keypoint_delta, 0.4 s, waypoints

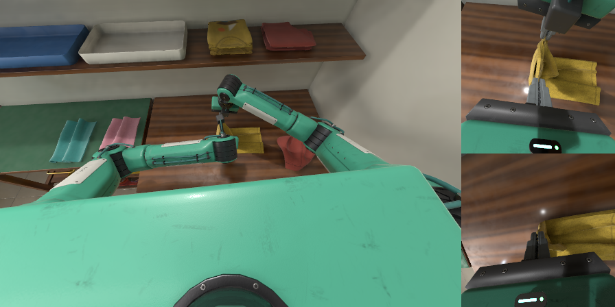R -41 582 494, -18 96 23, 98 17 4, 3. L -39 579 366, -11 74 66, 99 11 4, 2. Base. Camera 1487, 0 90 45, 100 0 0

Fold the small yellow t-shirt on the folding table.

R549499501503500500494498500 L557498502487500498496500498 B500500500
